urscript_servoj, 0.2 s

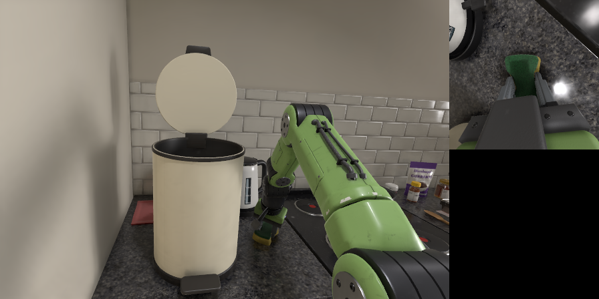R joints 52 59 0 89 4 7 30, 348 -446 31, 21 -37 -91, -98 -15 -16, 42. Torso joints 331. Camera 66 270 494, 54 -81 -24, -82 -56 6
servoj([0.8993, 1.0240, -0.0050, 1.5596, 0.0642, 0.1244, 0.5243])
rq_move(142)
set_torso([0.331])

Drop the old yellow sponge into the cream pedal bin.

servoj([0.8984, 1.0273, -0.0049, 1.5570, 0.0646, 0.1264, 0.5244])
rq_move(153)
